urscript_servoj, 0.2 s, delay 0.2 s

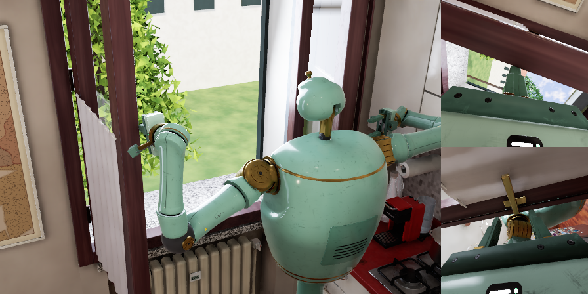R joints 61 103 -70 103 -44 128 -56, 232 -388 1616, -24 97 2, 0 1 -100, 55. L joints 134 116 -43 114 -117 121 58, 143 534 1821, 97 9 -21, 20 9 98, 0. Torso joints 756. Camera -1187 896 2423, 82 -37 -44, -41 -91 0
servoj([1.0570, 1.7967, -1.2184, 1.8046, -0.7620, 2.2401, -0.9787]) # right
rq_move(128) # right
servoj([2.3426, 2.0301, -0.7564, 1.9856, -2.0428, 2.1188, 1.0101]) # left
rq_move(255) # left
set_torso([0.756])

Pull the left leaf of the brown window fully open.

servoj([1.0562, 1.8008, -1.2200, 1.8046, -0.7630, 2.2427, -0.9832]) # right
servoj([2.3570, 2.0259, -0.7706, 1.9820, -2.0204, 2.1110, 1.0075]) # left
rq_move(243) # left
